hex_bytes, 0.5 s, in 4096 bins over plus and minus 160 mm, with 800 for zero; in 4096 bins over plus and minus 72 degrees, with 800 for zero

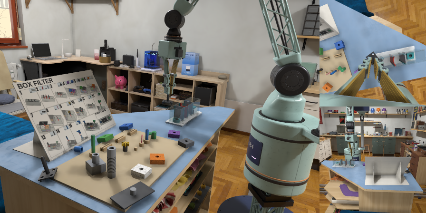R 62 280 1242, -2 100 -1, 77 2 64, 10. Base. Camera 465, 2 29 96, 100 -6 0

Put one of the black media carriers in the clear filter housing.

789BC77FA806807A3CFFF800800800
